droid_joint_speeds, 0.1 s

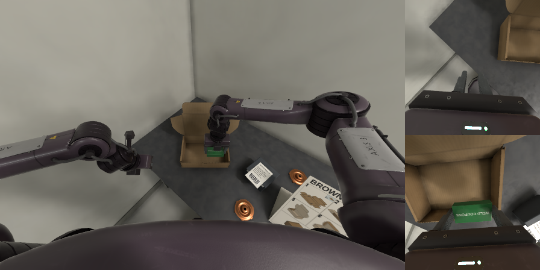R joints 86 21 -106 88 -72 -3 -22, 478 -63 114, 0 0 -100, -1 -100 0, 84. L joints 86 73 -101 138 -71 -29 -30, 376 240 181, 34 -1 -94, -1 -100 0, 26. Torso joints 859. Base. Head 0 53. Camera 130 1 711, 60 0 -80, 0 -100 0

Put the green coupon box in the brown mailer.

[-0.38, -0.17, -0.20, -0.39, 0.37, -0.19, -0.21, 0.32, 0.00, 0.00, 0.00, 0.00, 0.00, 0.00, 0.00, 0.76, 0.000, 0.000, 0.000, 0.00, 0.00, 0.00]
